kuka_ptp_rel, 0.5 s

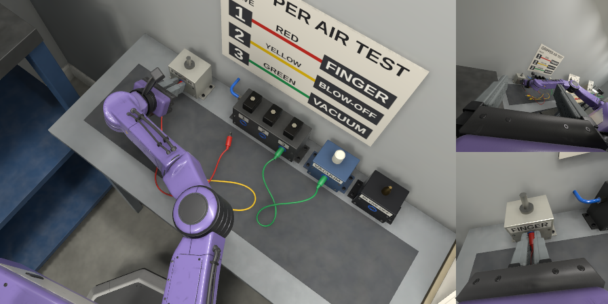R joints 93 -9 69 60 20 85 74, 675 75 55, 81 -17 -56, -21 -98 0, 13. L joints 170 6 -77 114 146 -160 138, 323 459 366, 72 -69 -7, -64 -71 30, 94. Torso joints 722. Camera 206 -293 1010, 34 16 -93, 42 -91 0

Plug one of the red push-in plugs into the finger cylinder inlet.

R: PTP_REL {A1 0.03, A2 0.15, A3 -0.04, A4 0.22, A5 -0.01, A6 0.02, A7 0.05}
R: GRIP(29.6)
L: PTP_REL {A1 -0.10, A2 0.01, A3 0.06, A4 -0.04, A5 0.04, A6 0.05, A7 -0.02}
